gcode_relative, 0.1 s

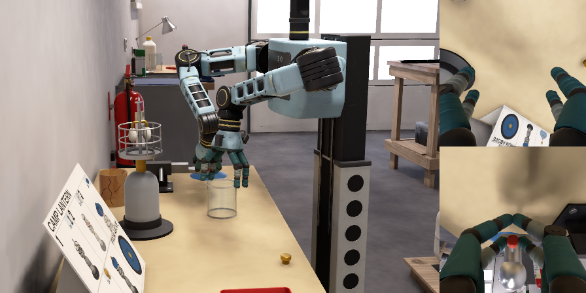R 312 -151 82, -8 -51 -85, 99 -15 0, 0, tips 18 -7 130, 19 6 130, -19 14 131, -19 -15 131. L 364 250 166, 13 10 -99, -60 80 0, 99, tips 19 58 131, 19 -57 131, -19 -57 132, -19 57 131. Base. Camera 783 1776 614, -25 -94 -22, -97 26 0

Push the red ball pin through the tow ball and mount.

T1 G91 G1 X-0.4 Y-2.3 Z0.5 A0.0 B0.0 C0.0 S0.1
T2 G91 G1 X0.0 Y0.0 Z0.0 A0.0 B0.0 C0.0 S98.6
